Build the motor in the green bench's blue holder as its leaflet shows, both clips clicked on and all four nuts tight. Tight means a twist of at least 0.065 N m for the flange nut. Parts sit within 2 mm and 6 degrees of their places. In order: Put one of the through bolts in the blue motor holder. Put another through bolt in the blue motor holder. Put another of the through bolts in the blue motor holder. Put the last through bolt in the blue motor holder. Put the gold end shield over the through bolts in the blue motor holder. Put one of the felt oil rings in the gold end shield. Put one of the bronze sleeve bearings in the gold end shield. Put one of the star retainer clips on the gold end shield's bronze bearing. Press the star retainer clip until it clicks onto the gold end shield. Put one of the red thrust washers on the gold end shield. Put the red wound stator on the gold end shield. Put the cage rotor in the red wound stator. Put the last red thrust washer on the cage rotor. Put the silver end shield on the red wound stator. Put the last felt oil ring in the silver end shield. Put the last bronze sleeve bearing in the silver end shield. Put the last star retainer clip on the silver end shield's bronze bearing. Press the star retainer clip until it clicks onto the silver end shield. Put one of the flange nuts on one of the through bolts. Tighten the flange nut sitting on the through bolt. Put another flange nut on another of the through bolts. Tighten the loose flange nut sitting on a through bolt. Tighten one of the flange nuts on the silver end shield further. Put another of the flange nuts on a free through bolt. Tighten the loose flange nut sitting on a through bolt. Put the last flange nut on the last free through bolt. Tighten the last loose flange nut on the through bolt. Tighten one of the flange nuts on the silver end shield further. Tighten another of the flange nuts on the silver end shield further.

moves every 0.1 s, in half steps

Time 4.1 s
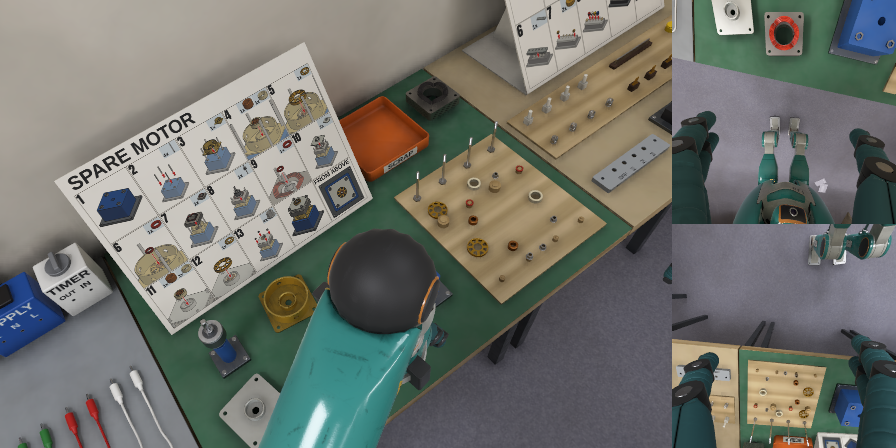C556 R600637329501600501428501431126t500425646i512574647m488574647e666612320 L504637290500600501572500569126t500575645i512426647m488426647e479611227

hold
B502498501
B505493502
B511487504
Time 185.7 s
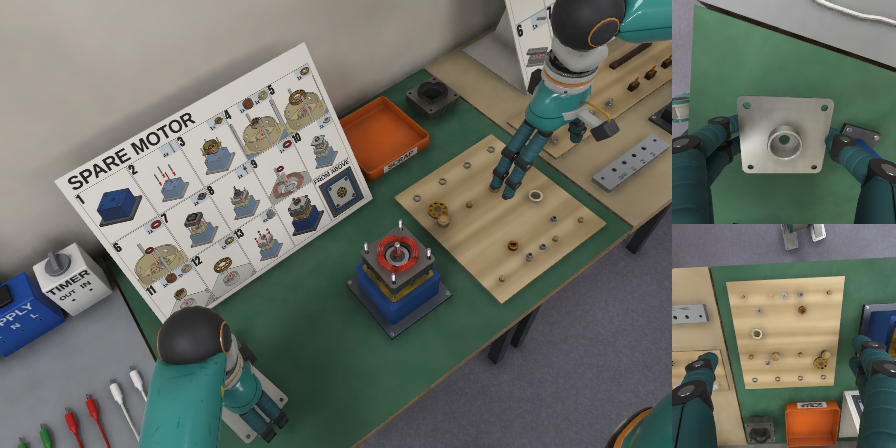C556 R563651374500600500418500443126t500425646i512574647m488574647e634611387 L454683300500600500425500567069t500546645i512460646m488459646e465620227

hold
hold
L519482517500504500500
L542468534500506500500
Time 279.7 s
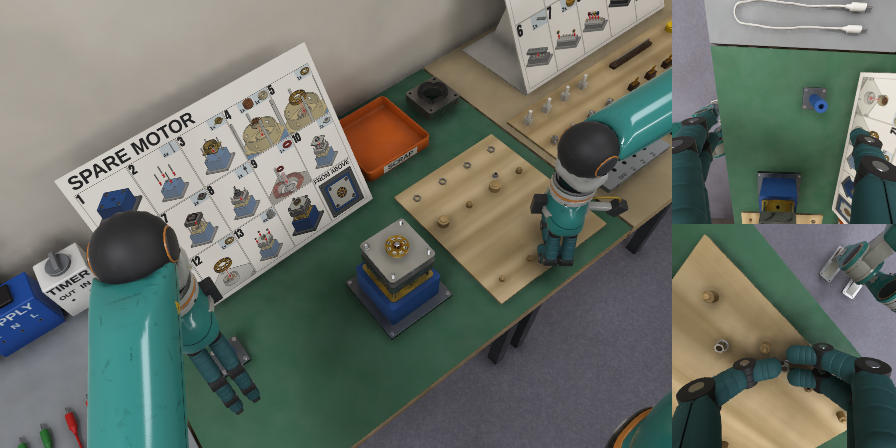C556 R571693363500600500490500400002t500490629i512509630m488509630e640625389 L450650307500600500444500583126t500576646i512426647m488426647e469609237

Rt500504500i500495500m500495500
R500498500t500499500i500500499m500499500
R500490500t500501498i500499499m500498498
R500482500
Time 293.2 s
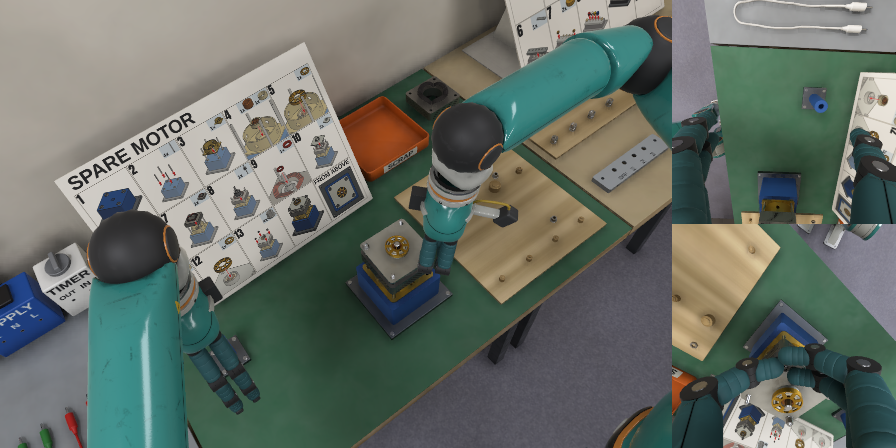C556 R522661345490599502468499405000t500491629i512503629m488510632e589616384 L450650308500600500444500583126t500576646i512426647m488426647e469609237

R496500496487618502500
R496500496490602502500t500503498m500494497e497486495
R499500499497522500500t500501499m500498499
R503500503506434500500t500499500i500501500m500501500
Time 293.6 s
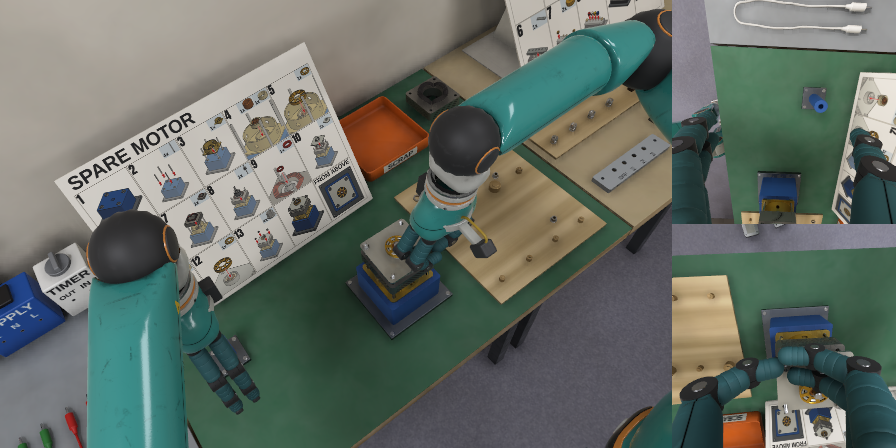C556 R521661344490599502421493439000t500491629i512503629m488510632e589614383 L450650307500600500444500583126t500576646i512426647m488426647e469609237

R504500504510394498500t500498500i500503500m500502500
R503500505513386498500t500496500i500504500m500504500e500510503
R500500506513384498500t500496500i500504500
R500500506513384498500i500505501
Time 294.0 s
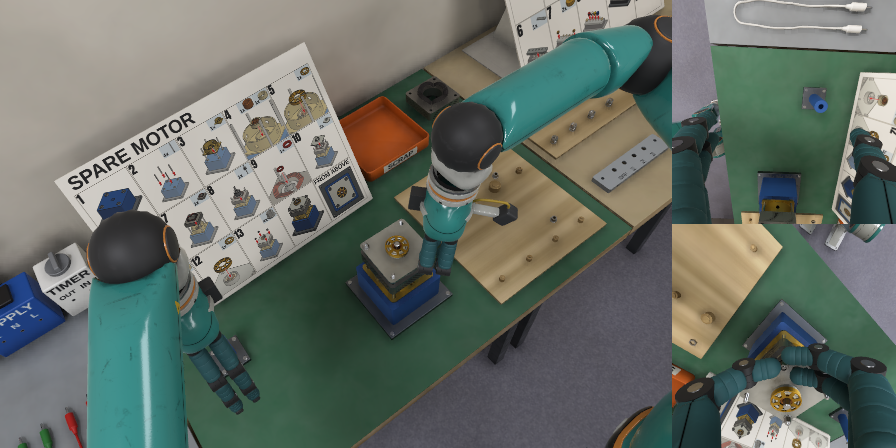C556 R522661345490599502492501400005t500488629i512507629m488513632e589617384 L450650307500600500444500583126t500576646i512426647m488426647e469609237

R500500506513386498500t500499500i500505501m500500499e500510503
R497500506511386499500i500504501m500499499
R497500506510386498500i500502501
R496502504511392497500t500505500i500497501m500495499e497506500
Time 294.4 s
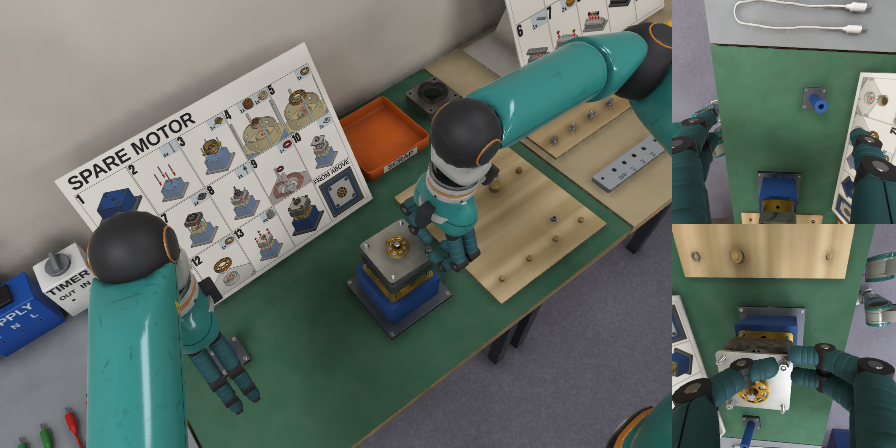C556 R522661346490599501569508429008t500487629i512511630m488513631e589620384 L450650307500600500444500583126t500576646i512426647m488426647e469609237

R497500503508432500500i500496501m500494499
Rt500505500i500496500
R500500500500496500500t500501500i500495500m500498500
Rt500501499i500500499m500499499
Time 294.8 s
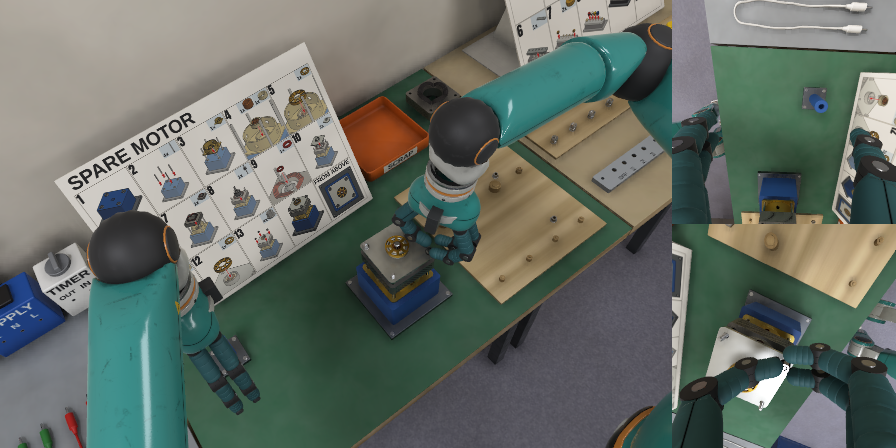C556 R521661347490599502588510453001t500490630i512507630m488510631e589620384 L450650307500600500444500583126t500576646i512426647m488426647e469609237

Rt500503497i500499499m500497498
Rt500505496i500498498m500496497
hold
R500500500500508500500m500494498
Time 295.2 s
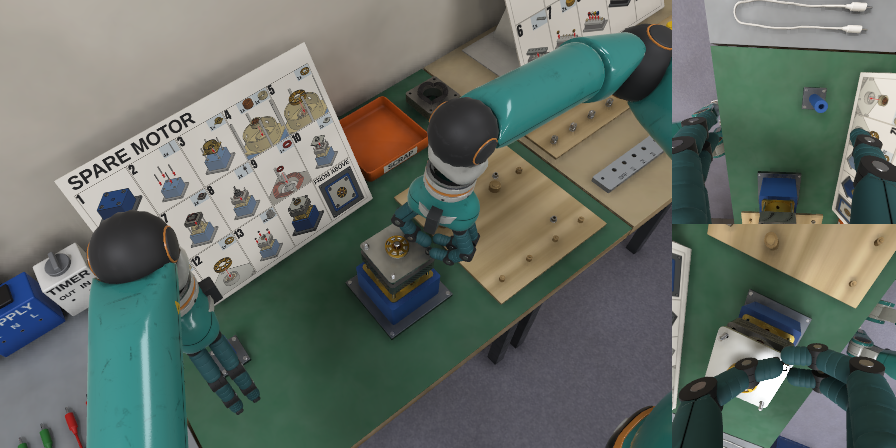C556 R521661347490599502588510453000t500491629i512505629m488510631e589620384 L450650307500600500444500583126t500576646i512426647m488426647e469609237

R501500499496548502500
R504500496490590502500t500505497
R504500496489610501500i500499500m500494497
R503500494489614501500e503484497
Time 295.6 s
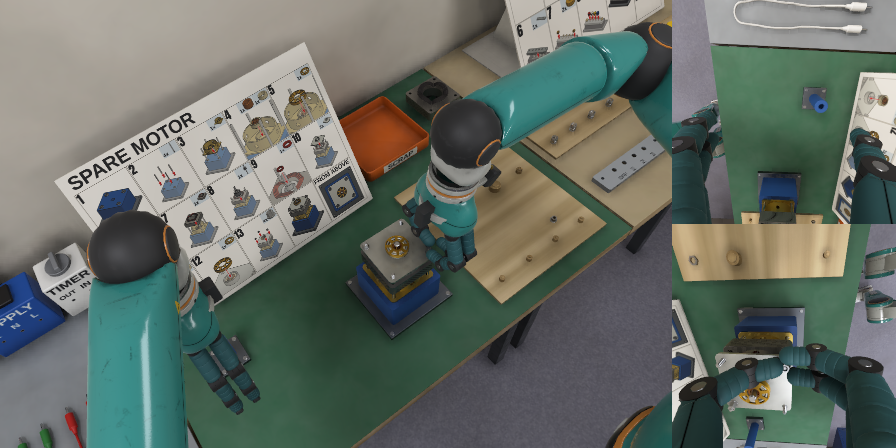C556 R522661346490599502550507413000t500491629i512504629m488510631e589620384 L450650308500600500444500583126t500576646i512426647m488426647e469609237

R501500493487616502500
R501500493487616502500
R500500494489614501500
R497500495489614501500e498486496
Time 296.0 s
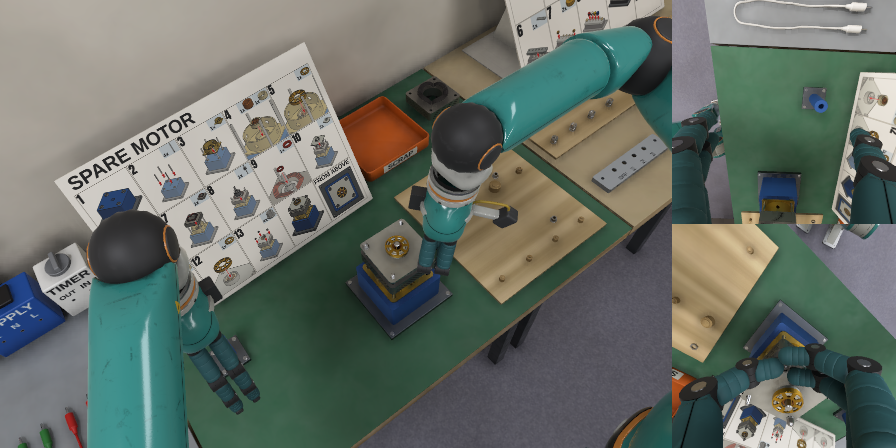C556 R522662345490599502467498406000t500491629i512504629m488510632e589617384 L450650308500600500444500583126t500576646i512426647m488426647e469609237

R496500496489616503500
R496500496490600502500t500503498m500494497
R500500500497520500500t500501500m500498499e501494499
R503500503506434500500t500499500i500501500m500501500
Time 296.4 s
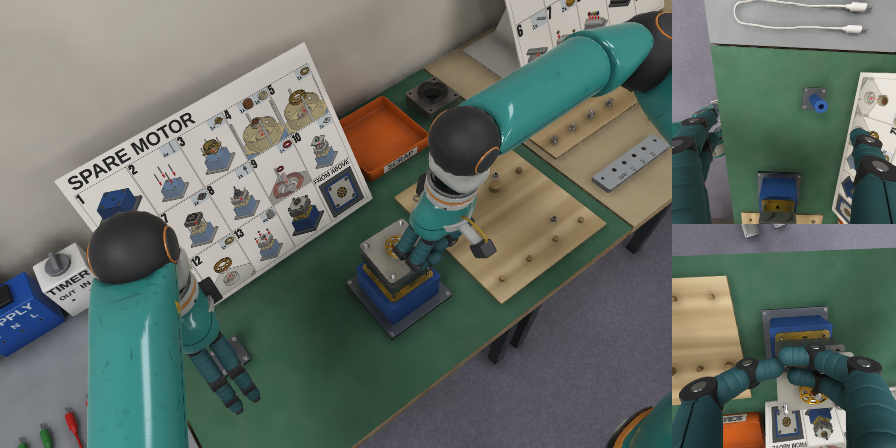C556 R521662344490599502421493439000t500491629i512504629m488510632e589615383 L450651307500600500444500583126t500576646i512426647m488426647e469609237

R504500504511394499500t500497500i500502500m500502500
R503500505513386498500t500496500i500504500m500504500
R500500506513384498500i500505500m500503500e499508501
R500500506511384497500i500506501m500501499
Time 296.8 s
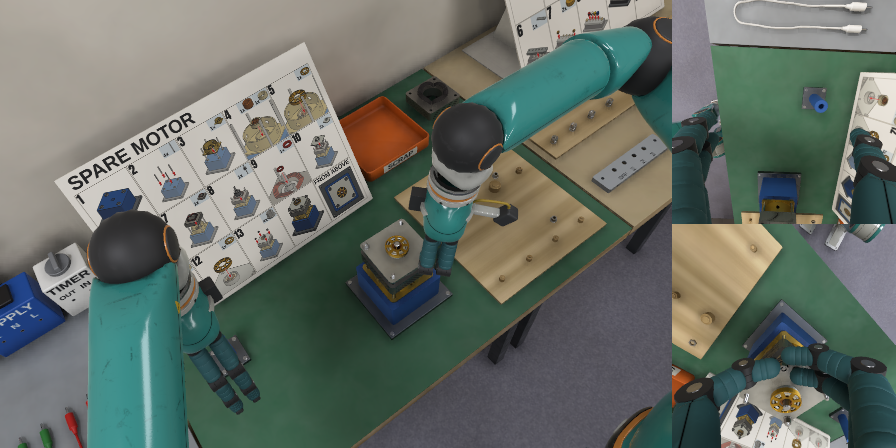C556 R522662345490599502492501400005t500488629i512507629m488513632e589617384 L450650308500600500444500583126t500576646i512426647m488426647e469609237

R499500507513386498500i500505502
R497502506511386499500
R496500504511386499500e499508501
R496500504513392498500
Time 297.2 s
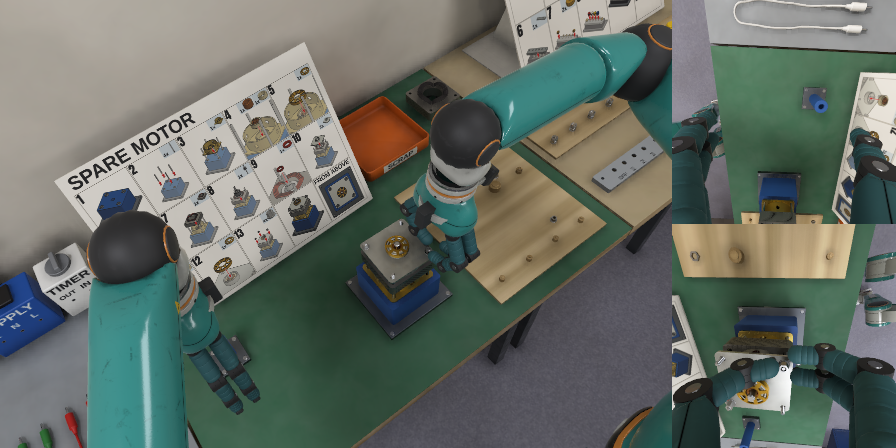C556 R522662346489599502569508429008t500487629i512511630m488513631e589620384 L450650307500600500444500583126t500576646i512426647m488426647e469609237

R497500503507432498500
R500502500501476499500
hold
hold
